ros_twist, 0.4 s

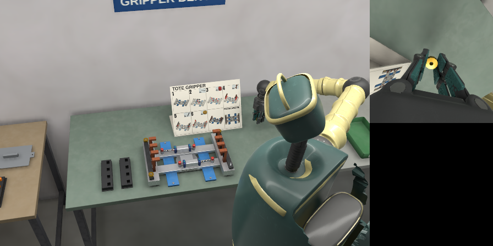R 594 -691 101, 0 -1 -100, -97 23 -1, 23. Base. Camera -255 759 1568, 52 -51 -68, -69 -72 2

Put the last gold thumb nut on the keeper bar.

twist: {linear: {x: -0.147, y: 0.175, z: 0.030}, angular: {x: 0.00, y: 0.01, z: 1.64}}
gripper: {position: 0.015}
cmd_vel: {linear: {x: 0.000, y: 0.000}, angular: {z: 0.000}}
